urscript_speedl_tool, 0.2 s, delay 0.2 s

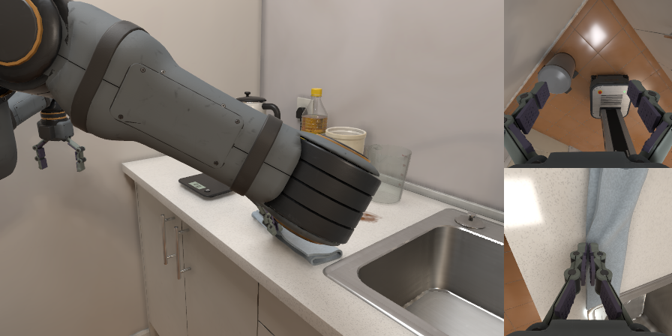R 54 374 719, 21 93 31, 82 -34 46, 2. L -545 349 999, 0 100 0, 99 0 -14, 106. Camera 412, 0 32 95, 100 -1 0

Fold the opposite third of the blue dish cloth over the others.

speedl(in_tool([0.009, 0.009, -0.040, 0.04, -0.04, 0.02]), a=5) # right
rq_move(206) # right
speedl(in_tool([0.000, 0.000, 0.000, 0.00, 0.00, 0.00]), a=5) # left
rq_move(0) # left
